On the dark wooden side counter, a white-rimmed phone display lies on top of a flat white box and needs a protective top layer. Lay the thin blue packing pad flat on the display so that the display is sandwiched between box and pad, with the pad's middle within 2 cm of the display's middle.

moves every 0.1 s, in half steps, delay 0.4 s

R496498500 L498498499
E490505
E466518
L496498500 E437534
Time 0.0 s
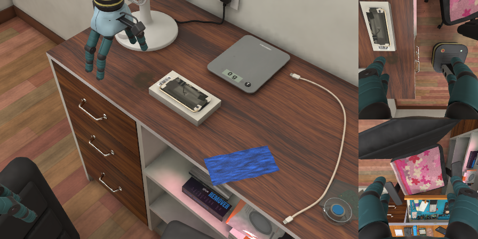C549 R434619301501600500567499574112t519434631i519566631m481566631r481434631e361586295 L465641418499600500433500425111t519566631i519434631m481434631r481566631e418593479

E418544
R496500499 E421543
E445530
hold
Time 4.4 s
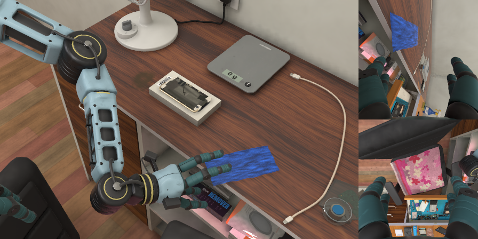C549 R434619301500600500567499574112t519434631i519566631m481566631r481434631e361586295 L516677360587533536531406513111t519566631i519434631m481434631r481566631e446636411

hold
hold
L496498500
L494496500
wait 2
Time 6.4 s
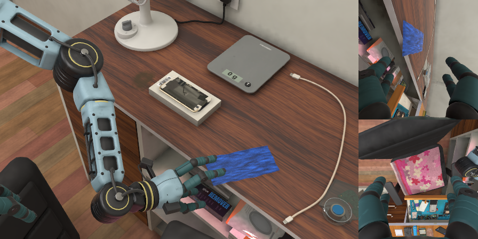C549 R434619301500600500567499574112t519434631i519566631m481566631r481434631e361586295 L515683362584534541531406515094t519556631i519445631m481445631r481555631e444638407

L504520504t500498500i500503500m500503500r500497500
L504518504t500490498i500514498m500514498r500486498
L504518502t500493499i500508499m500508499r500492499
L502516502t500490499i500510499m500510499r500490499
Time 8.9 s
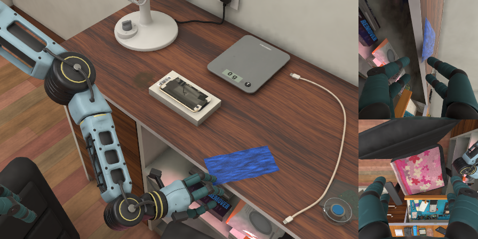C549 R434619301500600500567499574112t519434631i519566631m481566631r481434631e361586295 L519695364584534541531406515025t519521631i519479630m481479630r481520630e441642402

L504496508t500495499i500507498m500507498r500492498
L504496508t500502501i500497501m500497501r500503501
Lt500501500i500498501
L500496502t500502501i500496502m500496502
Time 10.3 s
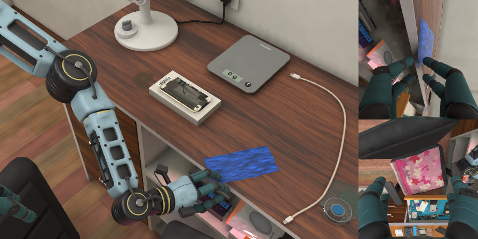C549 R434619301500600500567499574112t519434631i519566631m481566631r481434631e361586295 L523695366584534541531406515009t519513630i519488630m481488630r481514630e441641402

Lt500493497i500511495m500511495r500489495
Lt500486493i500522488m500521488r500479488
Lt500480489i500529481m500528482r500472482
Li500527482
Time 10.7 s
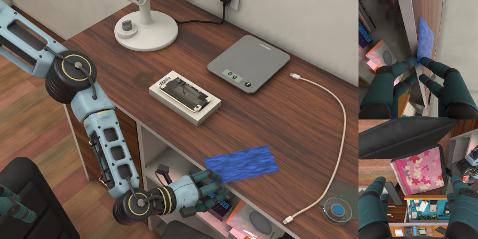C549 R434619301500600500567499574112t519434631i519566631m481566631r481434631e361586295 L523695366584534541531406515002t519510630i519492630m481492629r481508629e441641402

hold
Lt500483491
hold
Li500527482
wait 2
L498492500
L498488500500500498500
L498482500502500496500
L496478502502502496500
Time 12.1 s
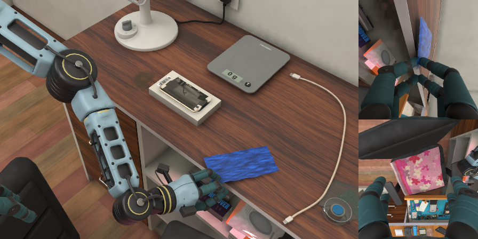C549 R434619301500600500567499574112t519434631i519566631m481566631r481434631e361586295 L523693366585533541530406515000t519508629i519495629m481495628r481505628e441641402

L492466502502504494500
L494466504504502494500
L496468504504502494500
L496470502
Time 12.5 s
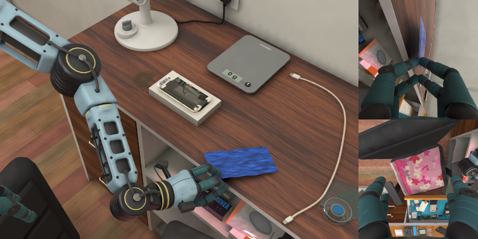C549 R434619301500600500567499574112t519434631i519566631m481566631r481434631e361586295 L523688366586531540528405513000t519508629i519495628m481495628r481505628e443640406

L496472502502502496500
L496474502502502496500
L494476504502502496500
L494480506502502496500
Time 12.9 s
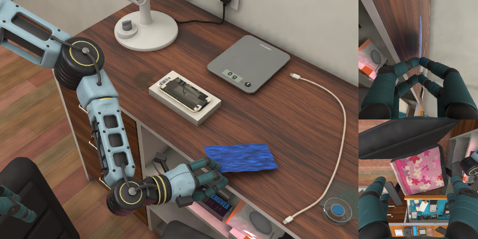C549 R434619301500600500567499574112t519434631i519566631m481566631r481434631e361586295 L522682366588527539524404511000t519508629i519495628m481495628r481505628e445638410

L496486504
L496492502
hold
hold
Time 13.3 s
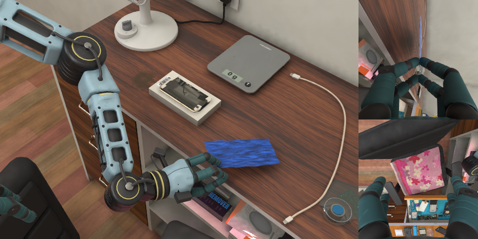C549 R434619301500600500567499574112t519434631i519566631m481566631r481434631e361586295 L522678367589525538523403510000t519508629i519495628m481495628r481505628e446637413

hold
L494496504500502500500
L490494510500504500500
L487492516500506500500
L485492521500508500500
L483492523500508500500e507488538
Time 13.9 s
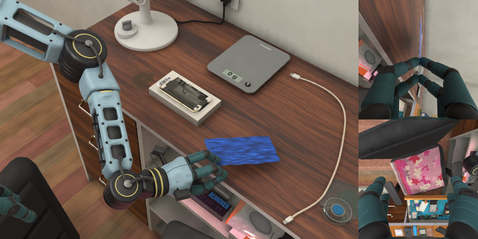C549 R434619301500600500567499574112t519434631i519566631m481566631r481434631e361586295 L522677367589524538522403509000t519508629i519495628m481495628r481505628e446637413

L481490523500510500500
L481488525500510498500
L479488529500510500500
L479488533500512500500
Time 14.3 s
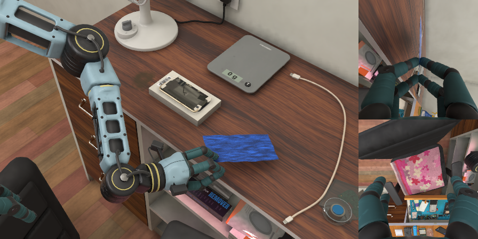C549 R434619301500600500567499574112t519434631i519566631m481566631r481434631e361586295 L520676370591524534523403509000t519508629i519495628m481495628r481505628e447635420

L477488535500512500500
L477488537500514498500
L475490539500514498500
L475490541500514500500
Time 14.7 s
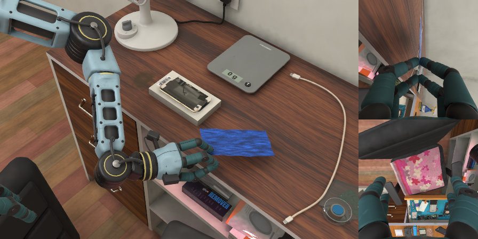C549 R434619301500600501567499574112t519434631i519566631m481566631r481434631e361586295 L517675374593524529523403507000t519508629i519495628m481495628r481505628e448633427

L475492543500516500500
L475490543502516500500
L475490545500516500500
L473488545500516500500i500525483
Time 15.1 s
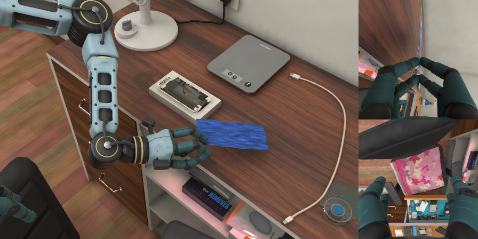C549 R434619301500600501567499574112t519434631i519566631m481566631r481434631e361586295 L513673380595524521523403506000t519508629i519496628m481495628r481505628e447630437

L471490545500516500500
L470492547500518498500
L470494549500518498500
L470496551500518500500
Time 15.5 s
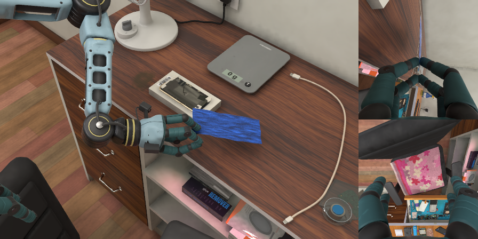C549 R434619301500600501567499574112t519434631i519566631m481566631r481434631e361586295 L509672387596524512524403503000t519508629i519496628m481495628r481505628e445625448

L470496551500518500500
L470498551500518500500
L472498551502518500500
L474498551500518500500
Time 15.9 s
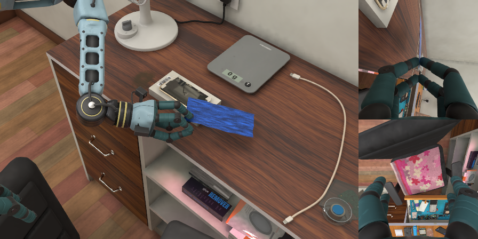C549 R434619301500600501567499574112t519434631i519566631m481566631r481434631e361586295 L505671395597524501524403501000t519508629i519496628m481495628r481505628e440618459

L474502553500518500500
L474502553500518500500
L474502551500518500500
L476502551500518500500
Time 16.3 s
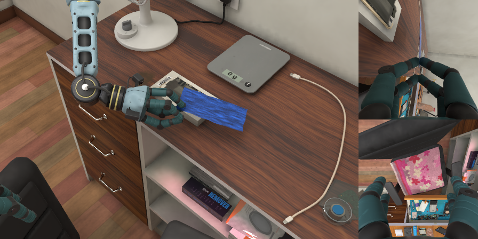C549 R434619301500600501567499574112t519434631i519566631m481566631r481434631e361586295 L499670405596524489524403497000t519508629i519496628m481495628r481505628e433608470

L478502551500516500500
L478502551500516498500e471468517
L478502549500516498500
L478504547500516500500
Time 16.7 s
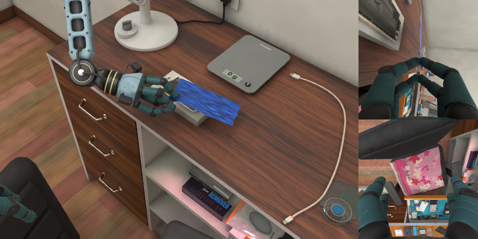C549 R434619301500600501567499574112t519434631i519566631m481566631r481434631e361586295 L495671413595524480524403495000t519508629i519496628m481495628r481505628e428601474

L479506545500516500500
L479506543500514500500
L481504541500514500500
L481506541500514500500
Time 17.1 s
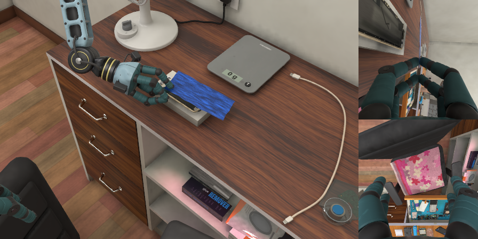C549 R434619301500600501567499574112t519434631i519566631m481566631r481434631e361586295 L492672421592524470523403493000t519508629i519496628m481495628r481505628e423595477

L481506539500512500500
L483506537500512500500
L485504535500510500500
L487504530500510500500
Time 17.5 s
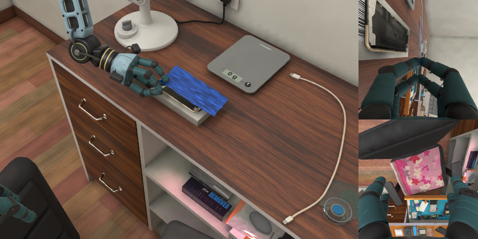C549 R434619301500600500567499574112t519434631i519566631m481566631r481434631e361586295 L488673429589524462522403491000t519508629i519496628m481495628r481505628e420591478

L487506528500508500500
L489506524500508500500
L489504520500506500500
L492502512
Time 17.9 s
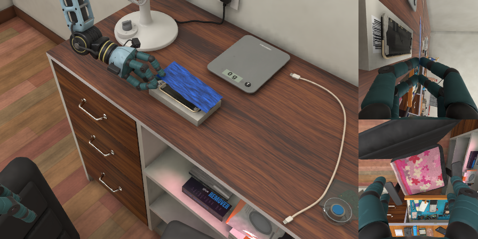C549 R434619301500600500567499574112t519434631i519566631m481566631r481434631e361586295 L486674435586524455522403489000t519508629i519496628m481495628r481505628e419589478

hold
hold
hold
L496500500502500500500
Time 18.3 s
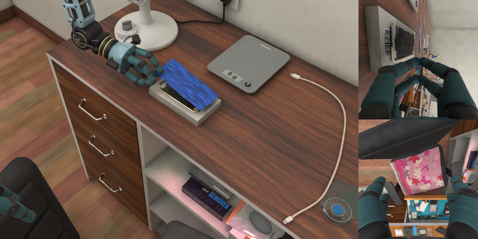C549 R434619301500600500567499574112t519434631i519566631m481566631r481434631e361586295 L484675439584524451521403488000t519508629i519496628m481495628r481505628e419588477

L496502500502500502500
L496504500504500504500
L496506500504500506500
L498508500504500506500t500482490i500524484
L498508500504500508500
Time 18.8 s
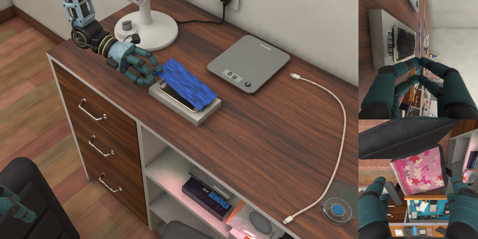C549 R434619301500600500567499574112t519434631i519566631m481566631r481434631e361586295 L483676440583525451522403488000t519508629i519496628m481495628r481505628e419588477

L500510500504500510500
L498510498506500510500
L498510498506502510500
L498508496506502510500
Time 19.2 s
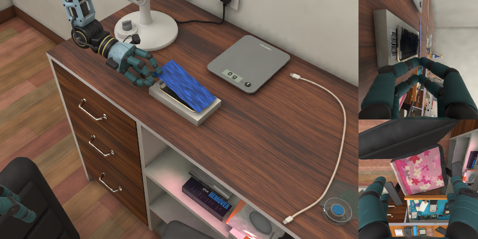C549 R434619301500600500567499574112t519434631i519566631m481566631r481434631e361586295 L483677440583529451525404485000t519508629i519496628m481495628r481505628e419588477

L498508498506500510500
L498508498506500510500
L498506498504500508500
L498506498504500508500
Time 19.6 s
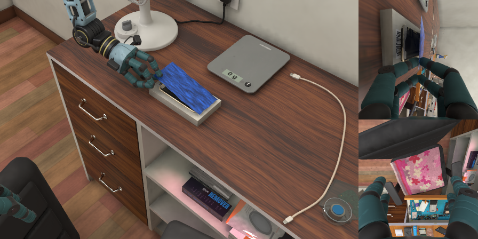C549 R434619301500600500567499574112t519434631i519566631m481566631r481434631e361586295 L483680440580535452530406482000t519508629i519495628m481495628r481505628e419587477

L498506498504500506500
L498504500504500506500
L498502500
hold
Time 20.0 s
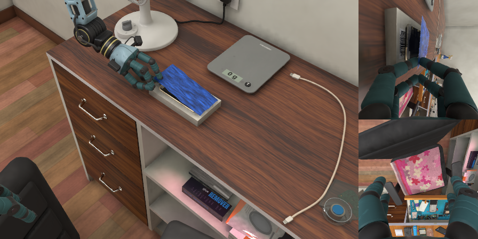C549 R434619301500600500567499574112t519434631i519566631m481566631r481434631e361586295 L483681440578541453535409479000t519508629i519495629m481495628r481505628e419586477

hold
hold
L498496498t500486493i500521487m500521487r500479487
L498494498t500491496i500515492m500514492r500485492
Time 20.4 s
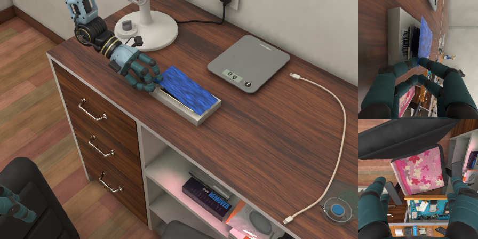C549 R434619301500600500567499574112t519434631i519566631m481566631r481434631e361586295 L483682440577544454538410478000t519508629i519495629m481495628r481505628e419585477

L498492498t500497499i500505498m500505498r500495498
L496492500t500501500i500499500m500499500r500501500
L498492500t500503500i500497500m500497500r500503500
L498494502t500500499i500500499m500500499r500500499
L500494502502500502500t500501499i500499499m500499499r500501499
L500494502502500504500t500506500i500493500m500493500r500506500
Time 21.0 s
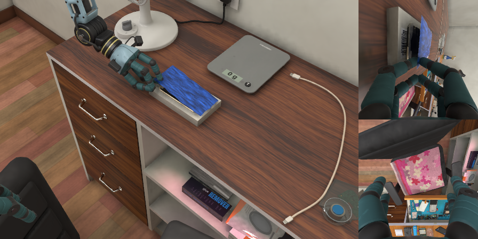C549 R434619301500600500567499574112t519434631i519566631m481566631r481434631e361586295 L483682439577544454538410477000t519509629i519494629m481494629r481506629e419585477

L500494498502500506500t500511502i500488501m500489502r500510502
L502492498502500506500m500489502r500511502
L500492498504500504500t500507502i500490501m500490502r500510502
L500492500504500504500t500506501i500492501m500491501r500510501
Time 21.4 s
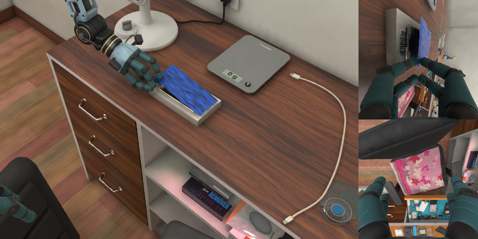C549 R434619301500600500567499574112t519434631i519566631m481566631r481434631e361586295 L484681440577545454539411477002t519511628i519492629m481493628r481508628e418584477

L498494498502500504500m500493501
L498494498502500506500t500505501i500494501m500493501r500507501
L498494496502500506500t500503500e490494502
L500494498504500504500t500505500i500495500m500495500r500505500
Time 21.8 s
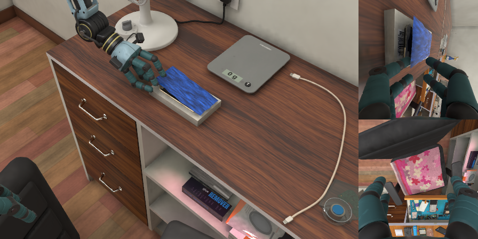C549 R434619301500600500567499574112t519434631i519566631m481566631r481434631e361586295 L484680439575548455542412475025t519521631i519480630m481481630r481519630e417582477

L500494498504500504500m500496500
L500494498504500504500t500505500i500495500m500495500r500505500
L502494498502500506500t500503500
L502494498502500506500t500504500i500495500m500495500r500505500
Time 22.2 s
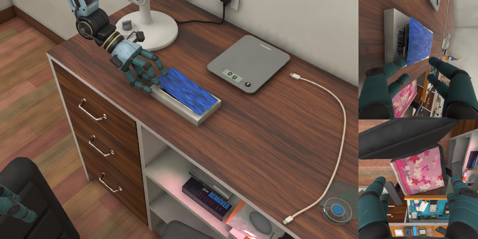C549 R434619301500600500567499574112t519434631i519566631m481566631r481434631e361586295 L484679439574552456545414474036t519526631i519474631m481474631r481526631e416580476

L502494500502500506500
L500494500502500504500t500504500i500495500m500495500r500505500
L502492498502500504500i500497500r500503500
L502494498504500504500t500504500i500496500m500495500r500504500
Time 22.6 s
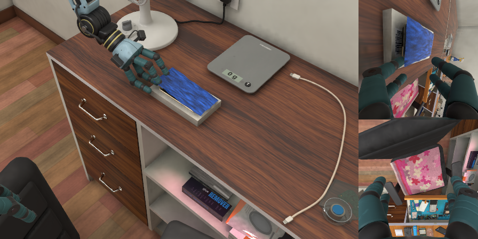C549 R434619301500600500567499574112t519434631i519566631m481566631r481434631e361586295 L485679439572555457547416472046t519531631i519469631m481469631r481531631e415579476

L502494498504500504500t500503500i500497500r500503500
L502494498504500506500t500505500i500495500m500496500r500505500
Lm500497500
L500494498502500506500t500505500i500495500m500496500r500505500
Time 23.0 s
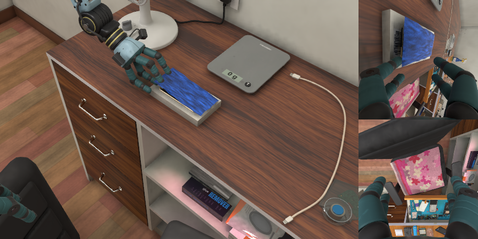C549 R434619301500600500567499574112t519434631i519566631m481566631r481434631e361586295 L485678439570557458550418471054t519535631i519465631m481465631r481535631e414578476

L500494496502500504500t500503500
L500494496502500504500t500504500i500496500m500495500r500505500
L502494498502500504500i500497500
L502494498504500506500t500504500i500495500m500495500r500505500
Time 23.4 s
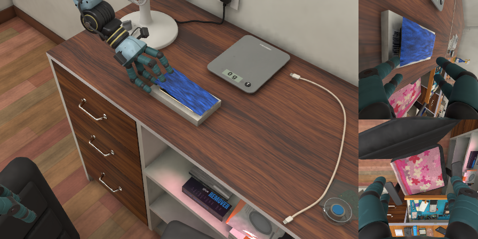C549 R434619301500600500567499574112t519434631i519566631m481566631r481434631e361586295 L486677438569560459552420469063t519540631i519461631m481461631r481539631e414577476

Lr500503500
L500496498504500506500t500504500i500495500m500495500r500504500
L502496498t500503500r500503500
L502496498502500504500
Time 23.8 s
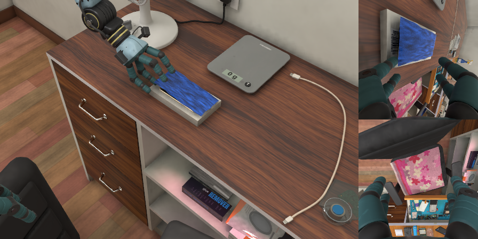C549 R434619301500600500567499574112t519434631i519566631m481566631r481434631e361586295 L486677438567563460554422468071t519544631i519457631m481457631r481544631e414576475

L502496498
L500498498502500502500
hold
hold
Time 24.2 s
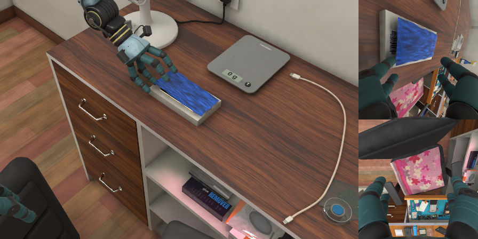C549 R434619301500600500567499574112t519434631i519566631m481566631r481434631e361586295 L487676438565566462557425467079t519548631i519452631m481452631r481547631e414575475

hold
hold
L494500502
L492500502
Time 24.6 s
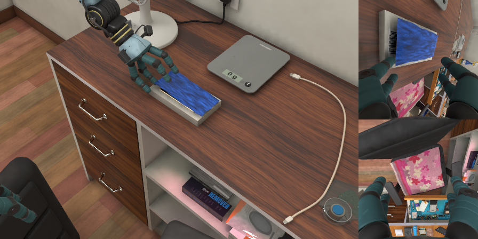C549 R434619301500600500567499574112t519434631i519566631m481566631r481434631e361586295 L487676437564567462558426466080t519548631i519452631m481452631r481548631e414575475

L490500504
L488500504
L486500504
L484498507
